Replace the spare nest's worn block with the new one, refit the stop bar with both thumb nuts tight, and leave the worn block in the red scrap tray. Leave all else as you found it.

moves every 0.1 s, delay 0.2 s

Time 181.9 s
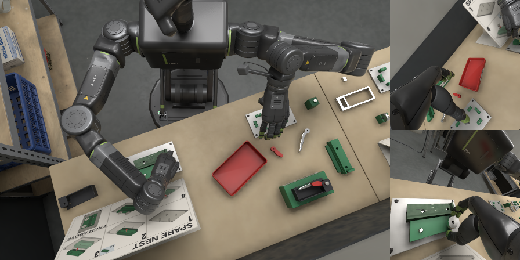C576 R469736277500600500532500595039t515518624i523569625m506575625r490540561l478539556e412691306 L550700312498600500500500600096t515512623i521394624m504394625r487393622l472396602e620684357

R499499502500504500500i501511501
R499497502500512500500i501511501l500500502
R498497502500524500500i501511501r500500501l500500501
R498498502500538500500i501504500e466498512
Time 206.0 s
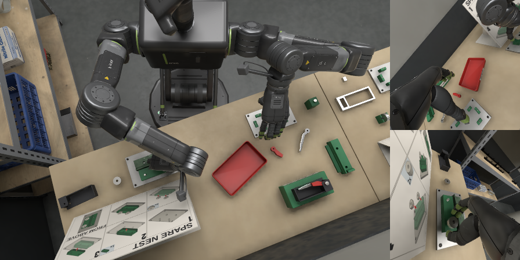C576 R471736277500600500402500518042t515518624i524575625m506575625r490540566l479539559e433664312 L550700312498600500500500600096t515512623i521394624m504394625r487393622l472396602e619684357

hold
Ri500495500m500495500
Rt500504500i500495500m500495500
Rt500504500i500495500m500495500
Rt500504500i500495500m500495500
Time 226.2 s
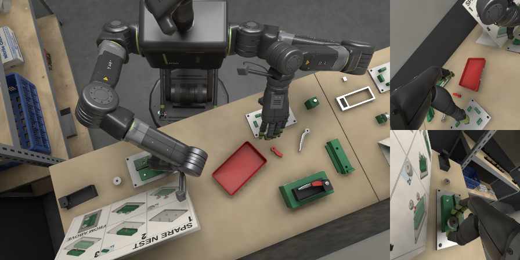C576 R470735277500600500402500519041t515519624i524576625m506575625r490540566l478539559e432664311 L550700312498600500500500600096t515512623i521394624m504394625r487393622l472396602e620683357

Rt500504500i500496500m500495500
Rt500504500m500495500
Rt500504500i500496500m500495500
Rt500504500i500496500m500495500
Rt500504500i500496500m500495500
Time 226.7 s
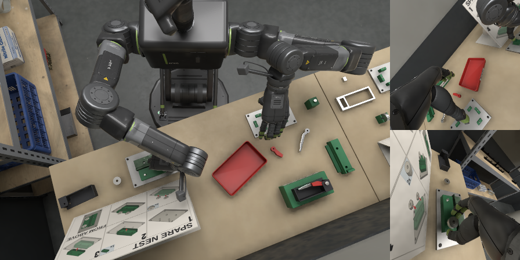C576 R470736277500600500402500519034t515522624i524572625m506570625r490540566l478539559e432664311 L550700312498600500500500600096t515512623i521394624m504394625r487393622l472396602e620683357

Rt500504500i500496500m500495500
Rt500504500i500496500m500499499
Rt500499500i500496500m500500499
Ri500496500
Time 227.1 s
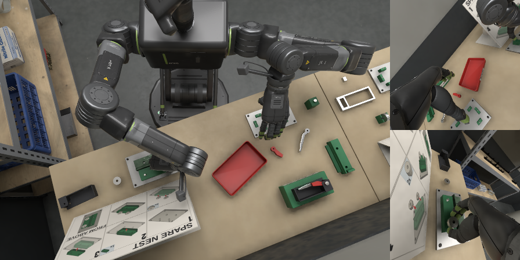C576 R470736277500600500402500519026t515526624i524567625m506566626r490540566l478539559e432664311 L550700312498600500500500600096t515512623i521394624m504394625r487393622l472396602e620683357

Rt500504499i499500500m500497499
Rt501512498i499497499m500494499r500500498l500501498
Rt501514497i499495498m500494498r500500497l501500497
Rm500494498r500500497l501501497
R499499501500496500500t501513497i499494499m500493498r500500497l501501497
R499498501500488500500r500500497
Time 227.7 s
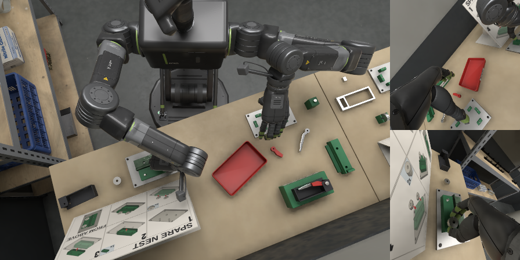C576 R470735277500600500402500519022t515528624i524565625m506565625r490540563l479539557e432664311 L550700312498600500500500600096t515512623i521394624m504394625r487393622l472396602e620683357

R499498501500478500500m500492497r500500497l500500498
R499499501500468500500t500513496i499493498r500500497l500500498
R499499501500462500500t500514496l500500498e484488507
R499499501500460499500r500501498l500501498
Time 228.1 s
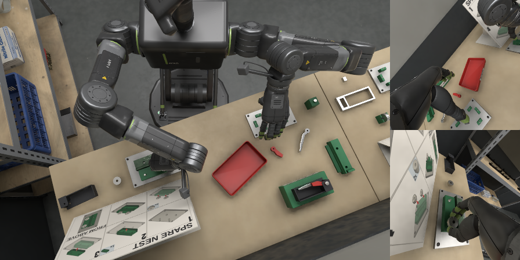C576 R471735277500600500400500503022t516528624i524565626m506565626r490540560l479540555e431663312 L550700312498600500500500600096t515512623i521394624m504394625r487393622l472396602e620683357

R499499501500460499500
R499498501500459500500t499515496r500501498l500501499e473493509
R499499501500459500500r499501499l500501499
R499499501500460500500t499516496m499492497
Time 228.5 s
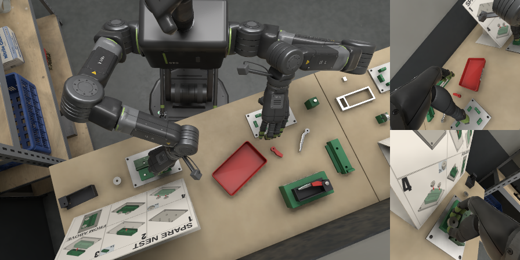C576 R471735278501600501413501450022t516528624i524564625m506565625r490541558l479541552e423659315 L550700312498600500500500600096t515512623i521394624m504394625r487393622l472396602e620683357

R499498501500460499500t500517495i499493498m499491497r500501499e465500510
R499498501499460499500r500502499
R499499501499460499500
R499499501500459500500e462510512
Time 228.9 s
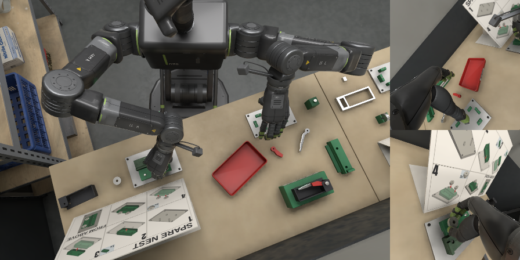C576 R471735278500600501454501411021t515528624i524564625m506565625r490542556l478542551e410658318 L550700312498600500501500600096t515512623i521394624m504394625r487393622l472396602e619684357

R499499501500460500500
R499499501500460500500
R499499501500459499500e468515512
R498499501500459499500
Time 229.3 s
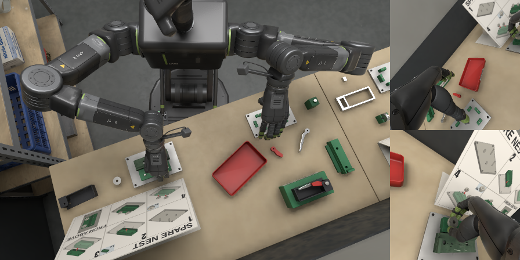C576 R470735279500600501509501400021t515528624i524564625m506565625r490543556l478542551e395662323 L550700312498600500500500600096t515512623i521394624m504394625r487393622l472396602e620684357

R498499501500460499500
R499499501500462500500
R499499501500462500500e487531496
R499499501500461500500 Le500502498
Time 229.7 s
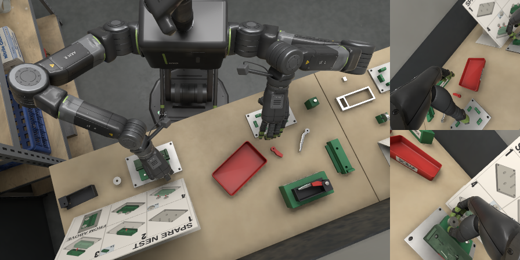C576 R470735279500600501562501421021t515528624i524564625m505565625r490543556l478542551e384668327 L550700312498600500500500600096t515512623i521394624m504394625r487393622l472396602e620684357

R499499501500460499500t499517495m500491496
R499499501500459500500
R499499501500459500500
R499499501500459500500
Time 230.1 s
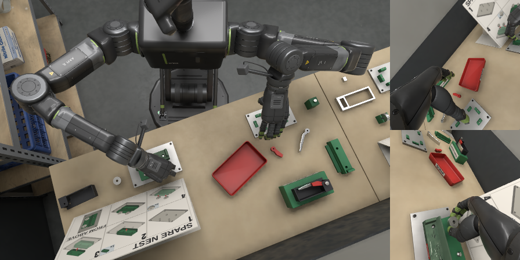C576 R469735279500600501593500464021t515528624i524564625m505565625r490543556l478542551e380681325 L550700312498600500500500600096t515512623i521394624m504394625r487393622l472396602e620684357

R499500501500459500500e523514481
R499500501500458500500
R499499501500458500500
R499500501500458500500e535506481
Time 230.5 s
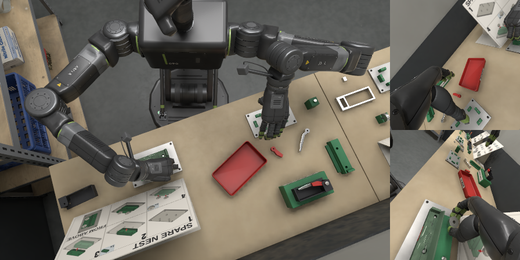C576 R469735278500600500598500520021t515529624i524564625m505565625r490543556l478542551e386690318 L550700312498600500500500600096t515512623i521394624m504394625r487393622l472396602e620684357

R500500501500459500500
R500500501500459500500e538497484
R500499501500462500500
R500497501499470501500
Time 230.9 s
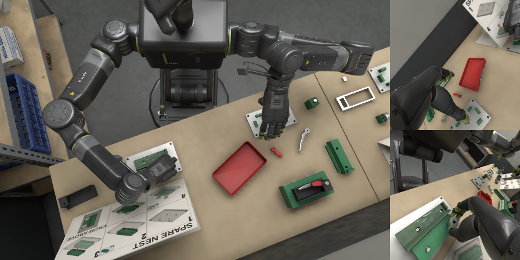C576 R468735278500600500571500571021t515529624i524564625m505565625r490543556l478542551e399692310 L550700312498600500500500600096t515512623i521394624m504394625r487393622l472396602e620684357

R499496501499480501500e519495495
R499496502499489500500
hold
R499499501
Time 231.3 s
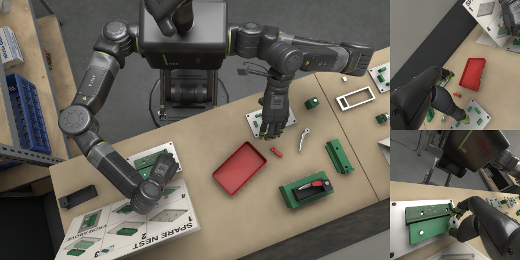C576 R469735277500600500535500594021t514529624i524564625m506565625r490543556l478542551e410691306 L550700312498600500500500600096t515512623i521394624m504394625r487393622l472396602e619684357

hold
hold
R499494501500501501500
R499487501500502500500
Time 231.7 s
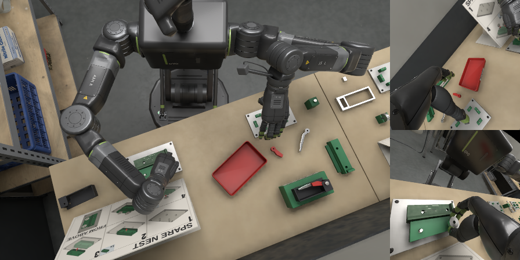C576 R469734277500600500532500595021t514529624i524564625m506565625r490543556l478542551e411691306 L550700312498600500500500600096t515512623i521394624m504394625r487393622l472396602e619684357

R495483501500503500500
R488483502500503500500
R474488504500503500500e478494508
R460495506500503500500
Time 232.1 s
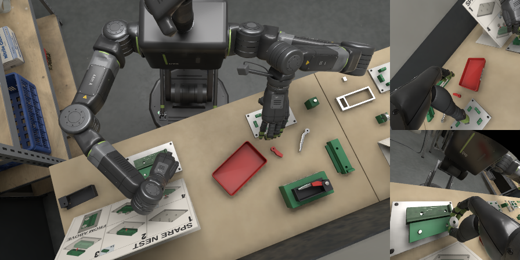C576 R468730277500600500534500594021t514529624i524564625m506565625r490543556l478542551e410688307 L550700312498600500500500600096t515512623i521394624m504394625r487393622l472396602e620684357

R451500507500503500500
R450502507500502500500e463502517
R452502507500502500500
R452502507500502500500
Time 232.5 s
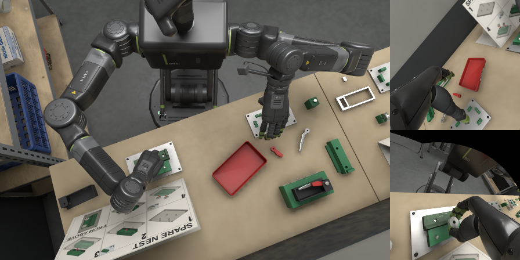C576 R454728279500600500538500593021t514529624i524564625m506565625r490543556l478542551e399688311 L550700312498600500500500600096t515512623i521394624m504394625r487393622l472396602e619684357

R451504507500503500500e469504520
R451504507
R454507507500502500500
R460513507501502500500
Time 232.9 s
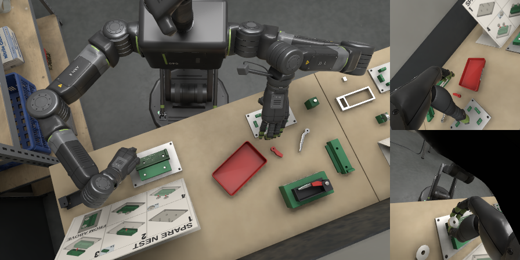C576 R435730282500600500541500591021t514529624i524564625m506565625r490543556l478542551e385690319 L550700312498600500500500600096t515512623i521394624m504394625r487393622l472396602e620684357

R474519504e486507511
R487524502
R496523501500500501500
R499518501
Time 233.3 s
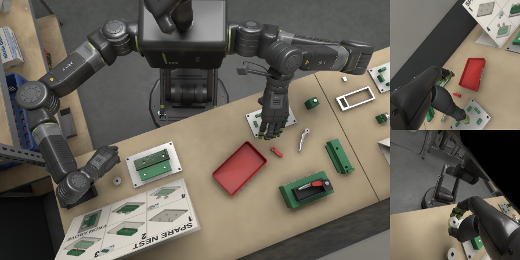C576 R418737284501600500543499590021t514529624i524564625m506565625r490543556l478542551e375693326 L549700312498600500500500600096t515512623i521394624m504394625r487393622l472396602e620684357

R501510502
hold
R500499501
hold
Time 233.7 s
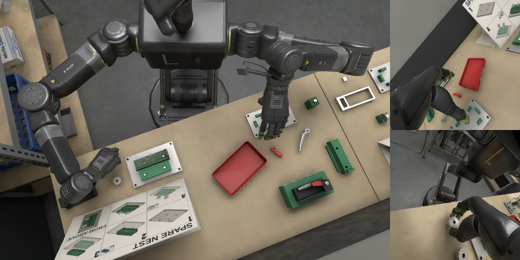C576 R418743284500600500543500590021t514529624i524564625m506565625r490543556l478542551e375696326 L550700312498600500500500600096t515512623i521394624m504394625r487393622l472396602e620684357

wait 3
R501499501
hold
R501499501
hold
